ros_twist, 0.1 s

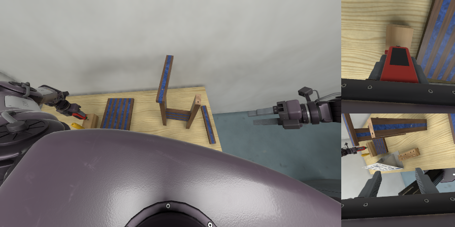R 365 -257 484, 0 71 -71, 0 -71 -71, 66. L 278 726 158, 0 -1 -100, 34 -94 0, 42. Base. Camera 114 17 894, 42 11 -90, 25 -97 0

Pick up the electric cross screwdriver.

right_twist: {linear: {x: 0.000, y: 0.000, z: 0.000}, angular: {x: 0.00, y: 0.00, z: 0.00}}
right_gripper: {position: 0.066}
left_twist: {linear: {x: -0.002, y: 0.000, z: 0.231}, angular: {x: 0.02, y: -0.01, z: 0.04}}
left_gripper: {position: 0.032}
cmd_vel: {linear: {x: 0.000, y: 0.000}, angular: {z: 0.00}}
